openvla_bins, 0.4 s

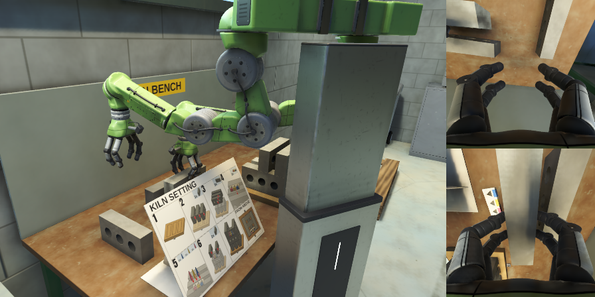R -148 102 1213, -2 94 35, -85 -20 49, 43, tips 19 -28 146, 18 31 146, -18 31 146, -18 -28 146. L -344 38 1047, -3 94 35, -49 29 -82, 57, tips 19 36 146, 18 -37 147, -18 -36 147, -18 36 147. Base. Camera 681, 3 -94 -35

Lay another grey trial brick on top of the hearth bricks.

128 128 128 128 128 128 57 128 128 128 128 128 128 128 128 128 128 128 128 128 128 128 128 128 128 115 128 128 128 128 128 128 128 128 128 128 128 128 128 128 128
